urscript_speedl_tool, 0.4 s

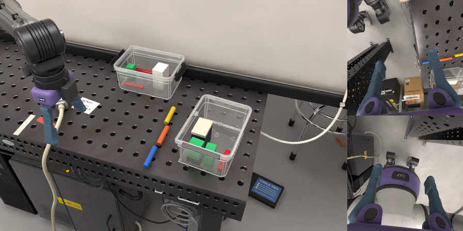R -378 458 151, 0 100 0, -33 0 -95, 100. L -247 501 513, 0 100 0, 32 0 95, 100. Camera 1540, 0 68 73, 100 0 0

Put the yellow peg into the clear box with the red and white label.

speedl(in_tool([0.000, 0.000, 0.007, 0.00, 0.00, 0.00]), a=5) # right
rq_move(0) # right
speedl(in_tool([-0.001, 0.000, 0.005, 0.00, 0.00, 0.00]), a=5) # left
rq_move(0) # left
